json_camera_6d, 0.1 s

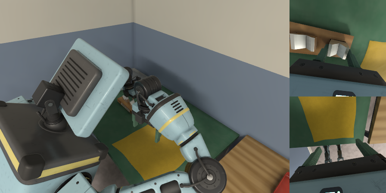R 5 140 709, -2 81 59, 73 42 -54, 110. L -66 42 1114, 18 80 57, 61 36 -70, 55. Base. Camera 749, 2 -81 -59
{"right": {"position": [0.005, 0.140, 0.709], "rotation": [0.685, -0.414, 0.599, 0.728, 0.417, -0.544], "gripper": 0.110}, "left": {"position": [-0.066, 0.042, 1.114], "rotation": [0.770, -0.478, 0.422, 0.610, 0.362, -0.704], "gripper": 0.055}, "base": [0.000, 0.000, 0.000]}

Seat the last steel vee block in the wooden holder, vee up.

{"right": {"position": [0.005, 0.140, 0.708], "rotation": [0.685, -0.415, 0.599, 0.728, 0.417, -0.544], "gripper": 0.110}, "left": {"position": [-0.072, 0.042, 1.114], "rotation": [0.773, -0.471, 0.425, 0.612, 0.377, -0.695], "gripper": 0.045}, "base": [0.000, 0.000, 0.000]}
